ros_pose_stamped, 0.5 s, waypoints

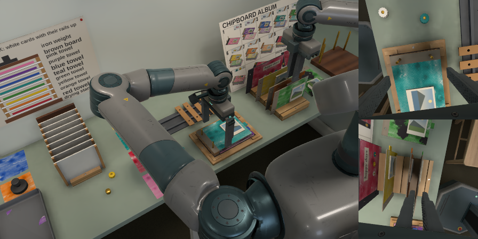R 574 -266 173, 0 1 -100, -98 -19 0, 16. L 526 53 62, 0 0 -100, 98 19 0, 128. Camera -182 380 966, 66 -18 -73, -33 -94 -7
right_pose: {position: {x: 0.5742, y: -0.2660, z: 0.1728}, orientation: {x: -0.772, y: 0.635, z: 0.003, w: 0.002}}
right_gripper: {position: 0.0161}
left_pose: {position: {x: 0.5258, y: 0.0533, z: 0.0623}, orientation: {x: 0.636, y: 0.772, z: 0.000, w: 0.001}}
left_gripper: {position: 0.1280}

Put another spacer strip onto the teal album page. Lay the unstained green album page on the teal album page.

right_pose: {position: {x: 0.5738, y: -0.2662, z: 0.1730}, orientation: {x: -0.772, y: 0.635, z: 0.003, w: 0.002}}
left_pose: {position: {x: 0.6331, y: 0.0998, z: 0.0757}, orientation: {x: 0.636, y: 0.772, z: -0.001, w: 0.000}}
